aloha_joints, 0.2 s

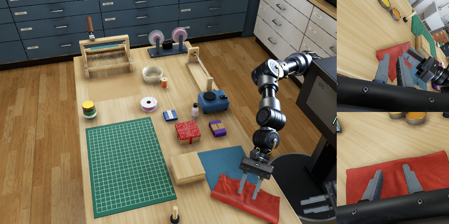R joints 110 -20 -111 61 -30 -6 -48, 639 291 860, 55 62 -56, 75 -66 1, 40. L joints 158 88 -132 132 -53 -11 -24, 509 420 928, 86 -25 -45, 5 -83 56, 16. Torso joints 474. Camera 1067 798 1816, -19 -71 -68, -97 26 0
[2.760, 1.543, -2.297, 2.309, -0.922, -0.196, -0.414, 0.14, 1.913, -0.351, -1.934, 1.057, -0.527, -0.113, -0.835, 0.36, 0.474]

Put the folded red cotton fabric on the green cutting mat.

[2.754, 1.576, -2.296, 2.292, -0.899, -0.188, -0.439, 0.14, 1.878, -0.366, -1.951, 1.034, -0.507, -0.128, -0.848, 0.36, 0.474]
